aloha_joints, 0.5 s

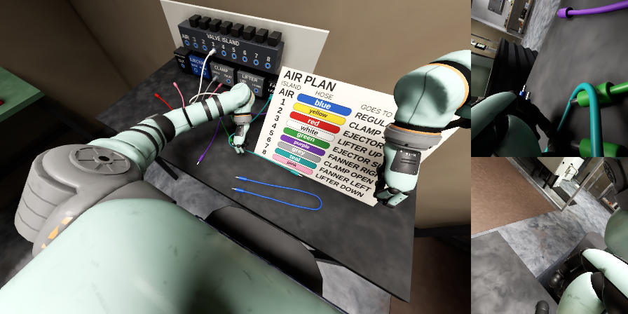R joints 110 55 -99 113 -85 111 26, 341 -165 193, 11 -12 -99, -98 -18 -8, 12, tips 15 22 90, 14 57 92, 5 37 62. L joints 41 42 -38 86 147 -135 -87, 392 186 1, 2 -37 -93, 99 12 -3, 0, tips 14 -31 91, 16 -44 92, 5 -36 58. Torso joints 275. Base. Head 30 56. Camera 101 36 536, 40 28 -87, 50 -87 -5
[0.722, 0.734, -0.664, 1.506, 2.558, -2.348, -1.513, 0.00, 0.014, -0.031, 0.091, 0.016, -0.044, 0.092, 0.005, -0.036, 0.058, 1.914, 0.967, -1.730, 1.969, -1.489, 1.933, 0.452, 0.15, 0.015, 0.022, 0.090, 0.014, 0.057, 0.092, 0.005, 0.037, 0.062, 0.275, 0.000, 0.000, 0.000, 0.522, 0.977]

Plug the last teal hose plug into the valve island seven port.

[0.740, 0.751, -0.680, 1.527, 2.586, -2.355, -1.502, 0.00, 0.016, -0.043, 0.084, 0.019, -0.033, 0.085, 0.005, -0.038, 0.053, 1.914, 0.968, -1.730, 1.970, -1.489, 1.932, 0.453, 0.15, 0.014, 0.022, 0.091, 0.014, 0.058, 0.091, 0.005, 0.037, 0.062, 0.275, 0.000, 0.000, 0.000, 0.522, 0.977]
